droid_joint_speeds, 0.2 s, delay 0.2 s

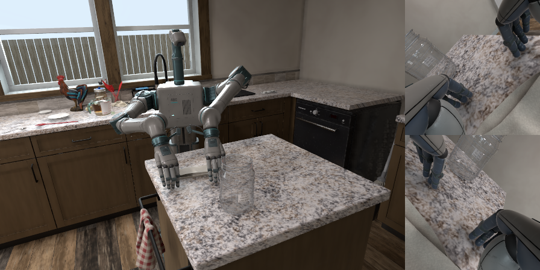R joints 78 22 114 67 -97 -82 44, 703 -51 933, -2 -2 -100, 94 35 -3, 57, tips 15 11 123, 21 83 123, 4 81 123, -13 84 120, -29 84 106. L joints 123 22 44 83 -74 -50 74, 673 98 934, -1 0 -100, -100 -1 1, 93, tips 15 7 123, 21 -100 120, 4 -102 124, -13 -99 121, -30 -96 101. Torso joints 756. Camera 1553 8 1413, -94 7 -34, 9 99 -5

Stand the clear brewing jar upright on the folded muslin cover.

[0.17, 0.10, 0.21, 0.09, 0.22, -0.40, 0.04, 0.35, 0.000, 0.000, 0.000, 0.000, 0.000, 0.000, 0.000, 0.000, 0.000, 0.000, 0.000, 0.000, 0.000, 0.000, 0.000, 0.11, 0.10, 0.23, -0.16, 0.29, -0.32, -0.18, 0.00, -0.003, -0.005, 0.001, 0.000, 0.000, 0.000, 0.000, 0.000, 0.000, 0.000, 0.000, 0.000, 0.000, 0.000, 0.000, -0.004]
